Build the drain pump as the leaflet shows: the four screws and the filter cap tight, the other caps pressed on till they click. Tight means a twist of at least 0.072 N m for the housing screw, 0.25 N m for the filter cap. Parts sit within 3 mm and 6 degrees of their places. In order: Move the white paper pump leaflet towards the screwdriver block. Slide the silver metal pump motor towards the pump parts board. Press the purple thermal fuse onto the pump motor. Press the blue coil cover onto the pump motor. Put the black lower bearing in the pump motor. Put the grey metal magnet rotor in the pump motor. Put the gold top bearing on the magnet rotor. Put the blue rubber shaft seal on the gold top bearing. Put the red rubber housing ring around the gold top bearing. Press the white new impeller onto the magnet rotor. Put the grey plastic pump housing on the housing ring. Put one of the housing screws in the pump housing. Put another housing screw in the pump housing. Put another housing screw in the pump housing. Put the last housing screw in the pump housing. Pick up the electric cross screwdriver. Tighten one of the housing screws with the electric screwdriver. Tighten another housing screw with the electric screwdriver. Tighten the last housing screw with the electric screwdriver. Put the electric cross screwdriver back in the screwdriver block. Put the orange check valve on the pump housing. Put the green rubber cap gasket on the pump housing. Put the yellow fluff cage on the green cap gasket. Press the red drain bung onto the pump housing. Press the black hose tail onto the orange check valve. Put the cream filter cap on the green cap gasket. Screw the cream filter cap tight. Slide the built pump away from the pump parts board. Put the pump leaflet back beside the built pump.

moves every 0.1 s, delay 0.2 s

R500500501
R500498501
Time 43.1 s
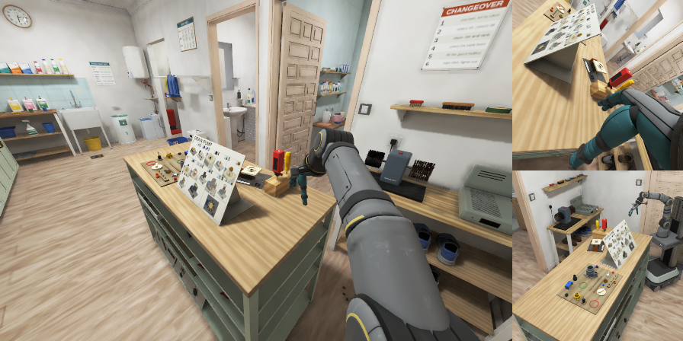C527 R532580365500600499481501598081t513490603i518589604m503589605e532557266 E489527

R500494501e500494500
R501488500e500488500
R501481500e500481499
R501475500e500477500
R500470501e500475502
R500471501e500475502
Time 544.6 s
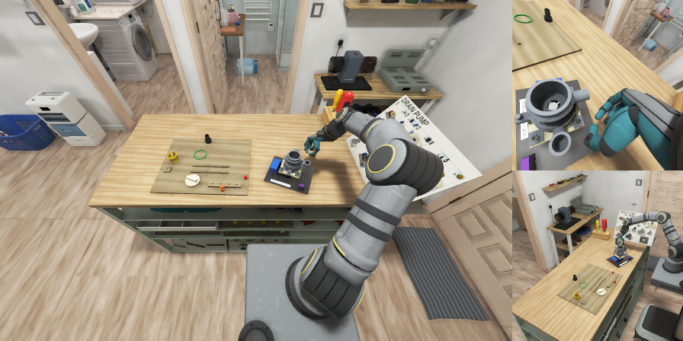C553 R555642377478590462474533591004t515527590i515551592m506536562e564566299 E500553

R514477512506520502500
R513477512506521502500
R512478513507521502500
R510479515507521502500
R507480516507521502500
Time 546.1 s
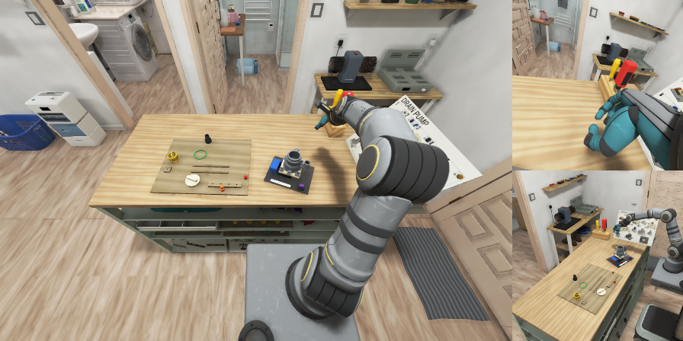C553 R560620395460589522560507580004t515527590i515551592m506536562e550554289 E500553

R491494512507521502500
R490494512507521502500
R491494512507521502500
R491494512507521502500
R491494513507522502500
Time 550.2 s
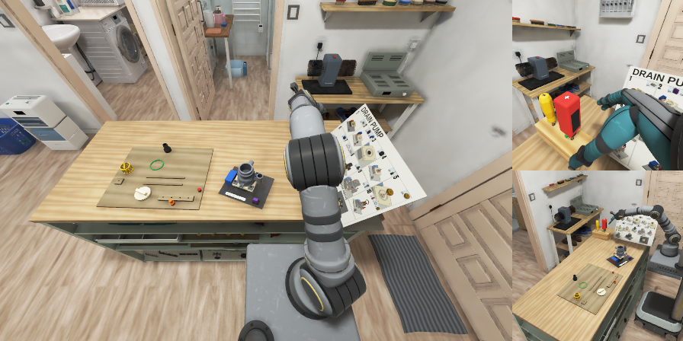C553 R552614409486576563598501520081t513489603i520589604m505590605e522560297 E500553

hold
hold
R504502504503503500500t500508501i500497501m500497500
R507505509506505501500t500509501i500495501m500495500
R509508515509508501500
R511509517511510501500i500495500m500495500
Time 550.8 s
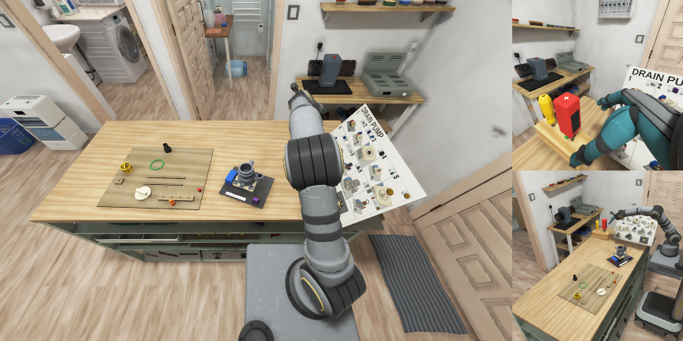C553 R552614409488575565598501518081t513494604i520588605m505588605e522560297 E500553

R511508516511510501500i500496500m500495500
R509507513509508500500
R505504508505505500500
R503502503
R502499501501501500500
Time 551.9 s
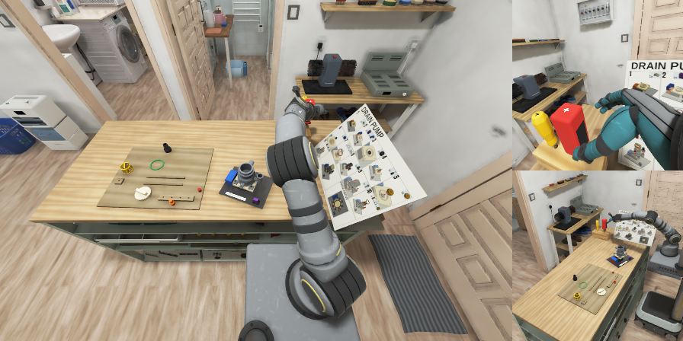C553 R557618417497564577600500504070t513498604i520581605m505581605e516569305 E500553

R502514516
R501514516
R501514517
R500513516
R500511514
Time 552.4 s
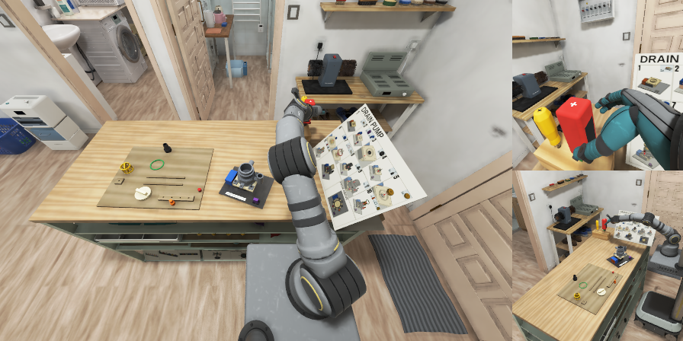C553 R558623423497564577600500504070t513498604i520581605m505581605e518575311 E500553

R501507509
hold
R501500501
hold
hold
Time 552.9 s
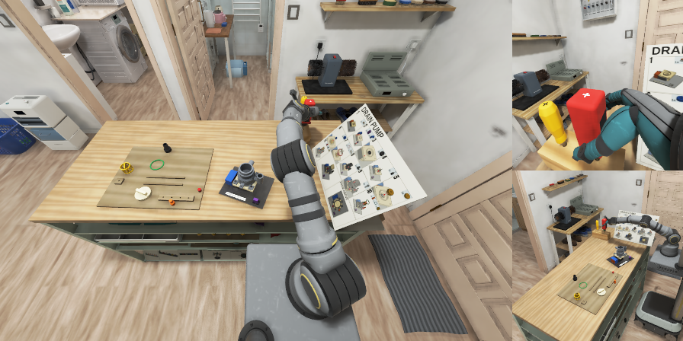C553 R557628428497564577600500504070t513498604i520581605m505581605e520581315 E500553

Rt500507501i500495500m500495500
hold
Rt500506500i500495500m500495500
Rt500504500i500495500m500495500
Rt500503500i500495500m500495500
Rt500504500i500495500m500495500
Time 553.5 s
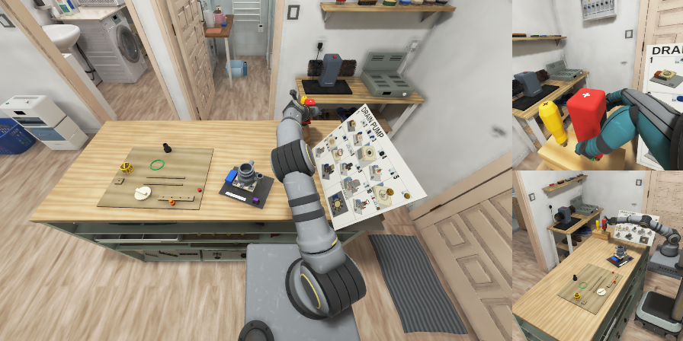C553 R557628428497564577600500504058t513505605i520575605m505575605e520581315 E500553

Ri500495500m500495500
Rt500504500i500495500m500495500
Rt500504500i500495500m500495500
Rt500504500i500495500m500495500
Rt500504500i500495500m500495500
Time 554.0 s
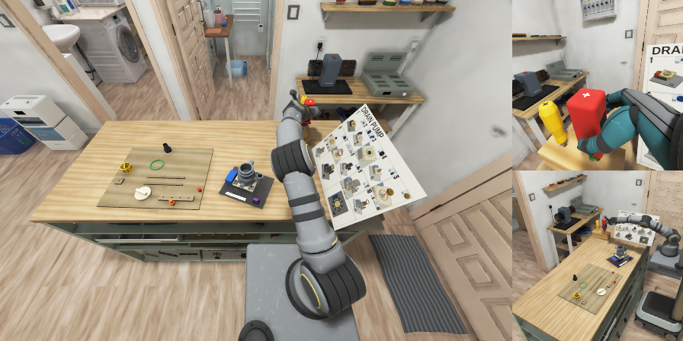C553 R557628428497564577600500504045t513510605i520567605m505567605e520581315 E500553

Rt500499500i500498500m500495500
Rt500505499i500498499m500498499
Rt501517497i500493499m500493498
Rt502528493i499488498m500489496
Rt502530492i499486497m500486495
Rt502530491i498484496m499484495
Rm499484495
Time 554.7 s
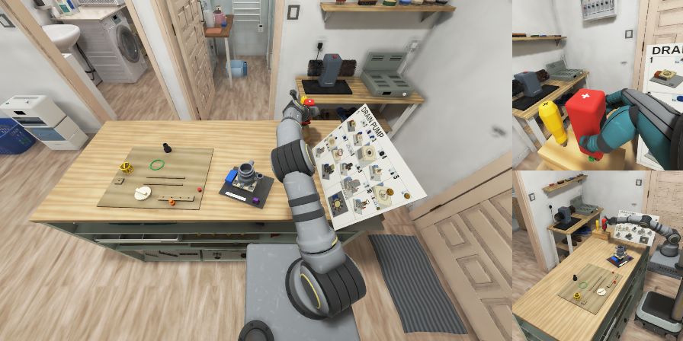C553 R557628428497564577600500504037t513514604i520563605m505563605e519581315 E500553

R501494499t503530491
R501486499i499484496
R502476499
R502469499
R501466499
R501466499
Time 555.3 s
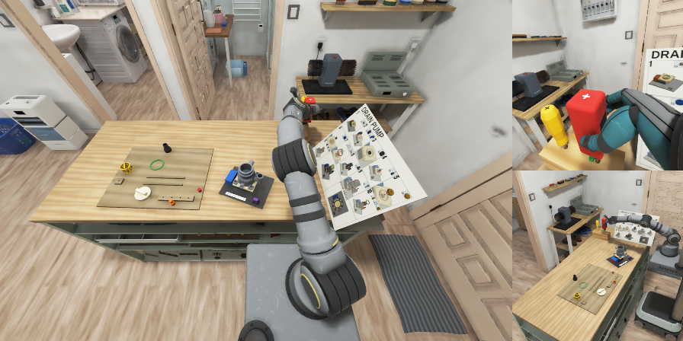C553 R558624428497564577600500504036t512514604i519563605m505563605e520580314 E500553

R501469499
R501471499
R500479499
R500487499
hold
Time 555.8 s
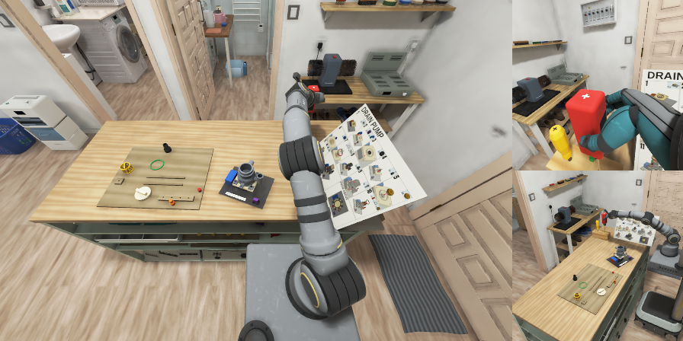C553 R558611428497564577600500504036t512514604i520563605m505563605e523575312 E500553

hold
hold
R495490494
R487482486
R475477475
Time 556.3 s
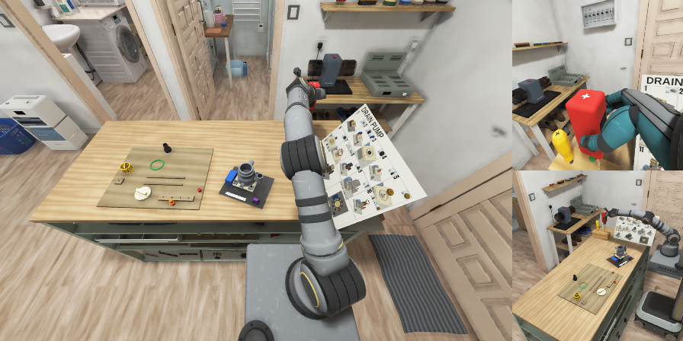C553 R558608428497564577600500504036t512514604i520563605m505563605e524575312 E500553

R466478466500501501500
R460480460500502501500
R457482456500503500500
R455484454
R454485453500502500500e492478458
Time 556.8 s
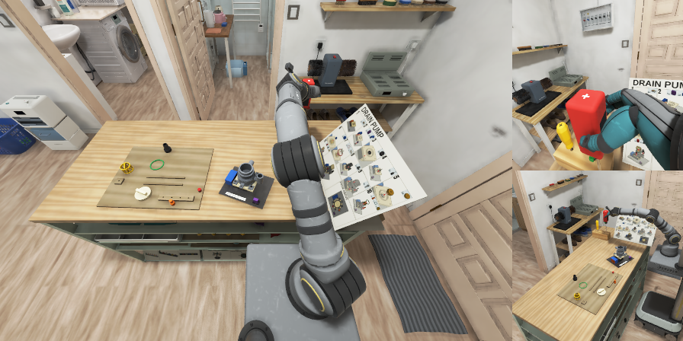C553 R547599417497563577600501503036t512514604i520563605m505563605e517565301 E500553

R455485453e498480461
R455486454499502500500e502483464
R454486454499502500500
R453487454
R453487454500502500500
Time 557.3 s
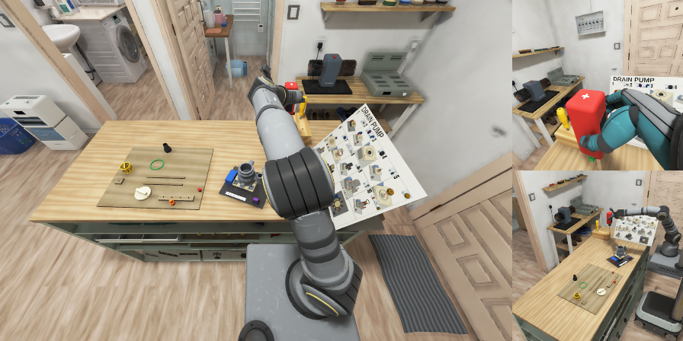C553 R526593397499563578600501500036t512514604i520562605m505562605e513555283 E500553

R453488454
R454487454500502500500
R455486454499502500500
R455485454
R456487454500502500500
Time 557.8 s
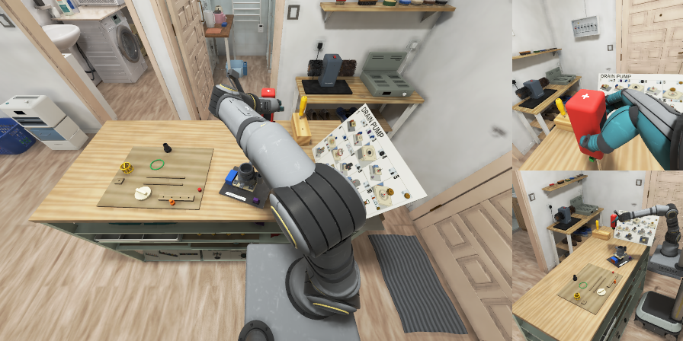C553 R505587376501563578600501498036t512514604i520562605m505562605e516551271 E500553

R458493457500502500500
R460501462500503500500
R466512467
R473521472
R481529478
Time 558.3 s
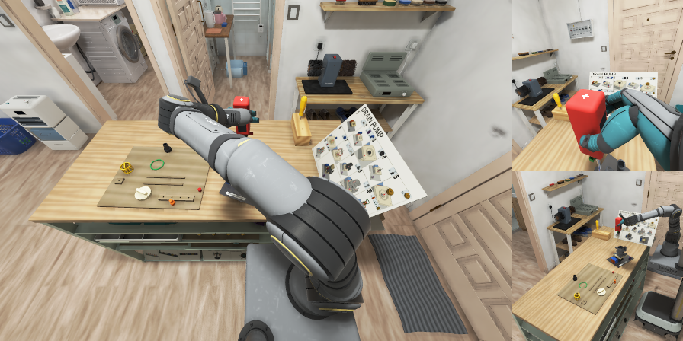C553 R486584357503563577600501495036t512514604i520562605m505562605e514551267 E500553

R488535485
R492539491e482508488
R496540495e476512481
R498534498e476513479
R501526499e481512484
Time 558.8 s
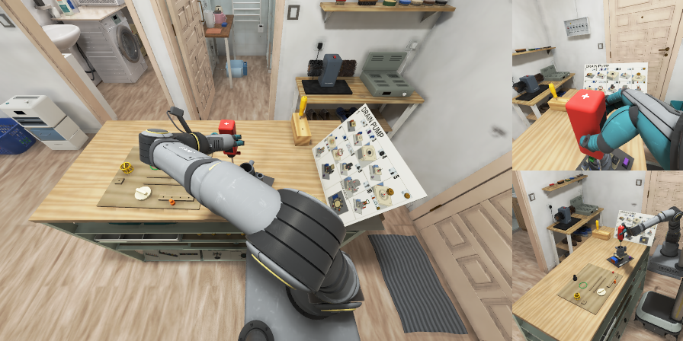C553 R477597347504563577600501494036t512514604i520562605m505562605e508554264 E500553

R502515500e489507491
R502507500e496503496
Re499501499
Rt505530491
hold
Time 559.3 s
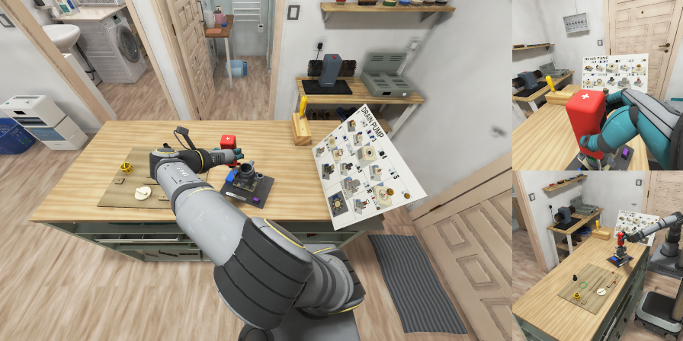C553 R477608347504563577600501494036t512514604i520562605m505562605e501558258 E500553

hold
R502500501
R503502501e497502496
R503503501501500500500
R502503501
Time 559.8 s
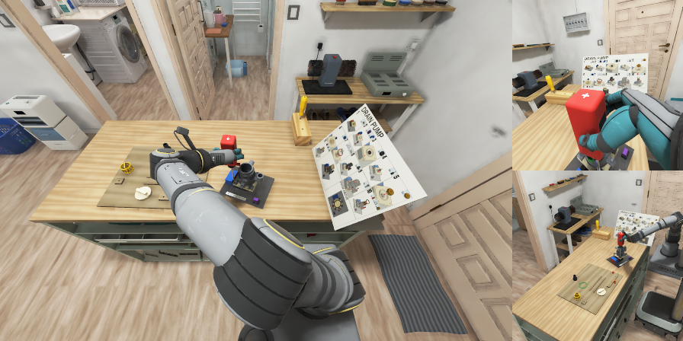C553 R477608347504563577600501494036t514514605i520562605m505562605e501558258 E500553

R501504500
R501504500
R501505500t502531491
R501505500e496504497
R501505501e496504497
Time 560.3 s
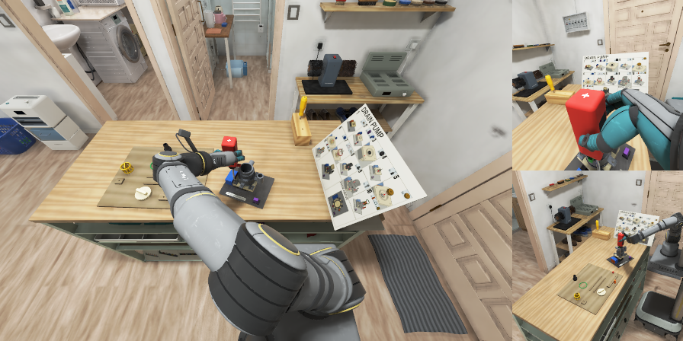C553 R477610347504563578600501494036t514514605i520562605m505562605e499559256 E500553

R501505501e497503497
Re497503498
hold
Rt500531491
hold
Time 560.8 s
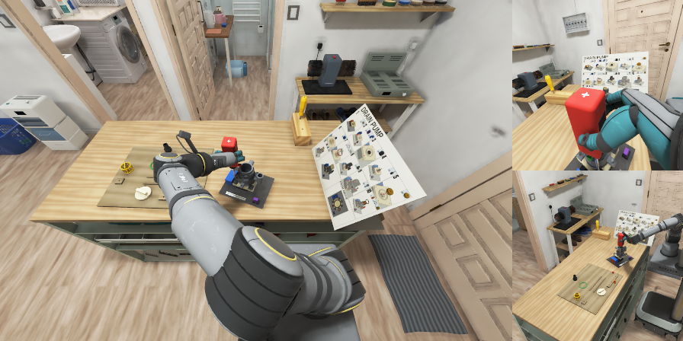C553 R477611347505562578600501494036t515514605i520562605m505562605e498560256 E500553

hold
hold
R500504501499500501500
hold
R500504502
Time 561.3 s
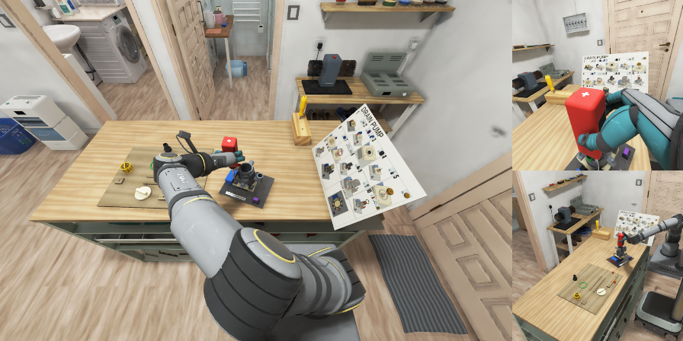C553 R477611347505562578600501494036t515514605i520562605m505562605e498560255 E500553

R501501502e498502497
R501496502t499531491e498501496
R501492502e498501495
R501489502e499501496
R502490501e500501497
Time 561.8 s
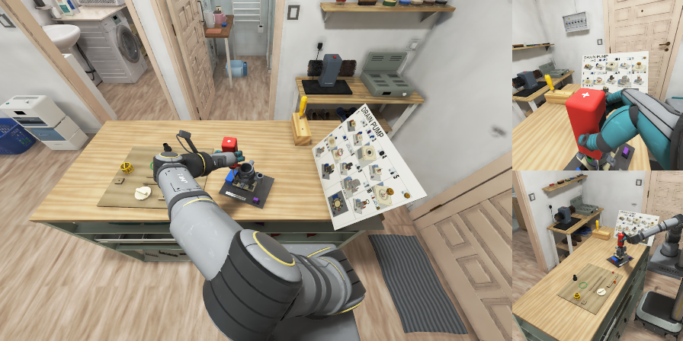C553 R477611347504563578600501494036t515514605i520562605m505562605e498561254 E500553

hold
hold
hold
hold
R501502500501500501500
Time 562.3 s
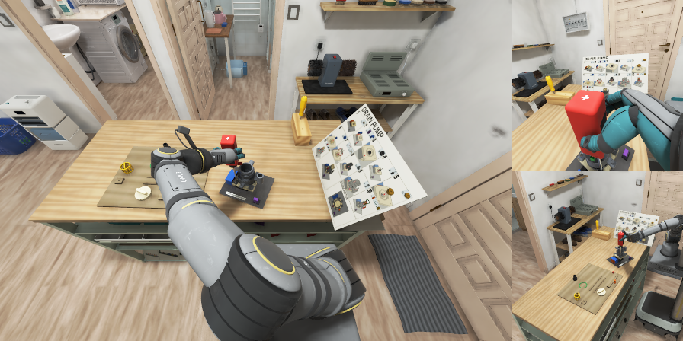C553 R477608347504563578600501494036t511514604i520562605m505562605e498561253 E500553

R501505500t505531491e501498501
R502506500
R502505500
R502505500
R501505500
R501505500
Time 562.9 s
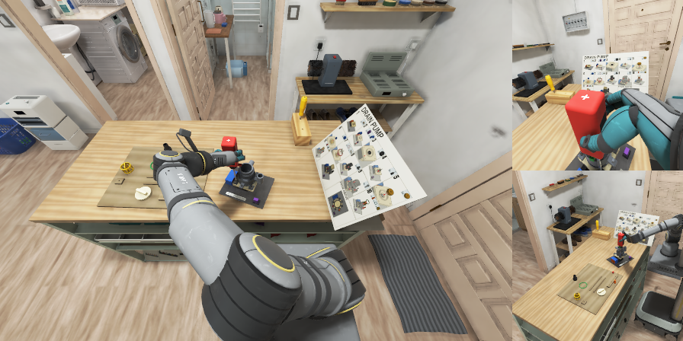C553 R478610347504562578600502494036t512514604i520562605m505562605e498561254 E500553

R501506500
R500506500
R500506501
hold
hold
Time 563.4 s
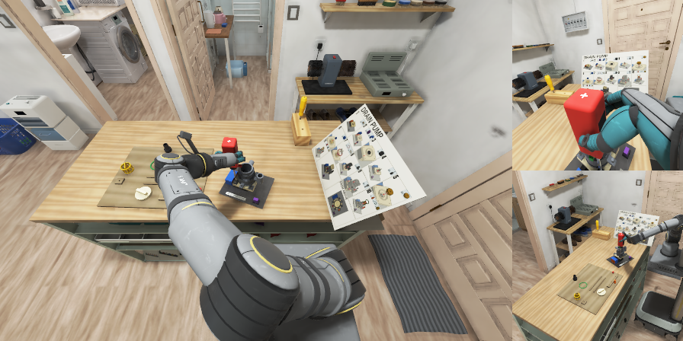C553 R478611347504562579600502494036t514513605i520562605m505562605e497561254 E500553

hold
hold
hold
hold
hold
